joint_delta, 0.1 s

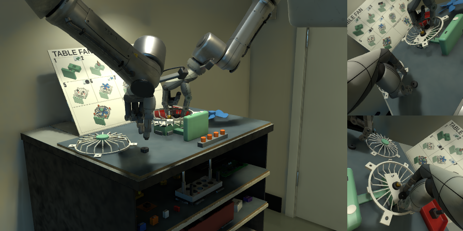R joints 79 39 -123 91 3 -14 100, 631 -61 62, 0 0 -100, 67 74 0, 13, tips 15 30 135, 16 72 135, 7 46 80, -11 43 71. L joints 69 53 -120 120 0 -53 113, 519 146 67, 0 0 -100, -95 30 0, 19, tips 14 -26 134, 16 -75 135, 7 -46 80, -11 -44 71. Torso joints 835. Camera -245 675 346, 75 -62 -25, -64 -77 -2

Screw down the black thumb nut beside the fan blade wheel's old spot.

R501499499501503496503492t501506500i500496500m500500500r500500500 L500500500500500500500499t500501500i500501500m500500500r500500500
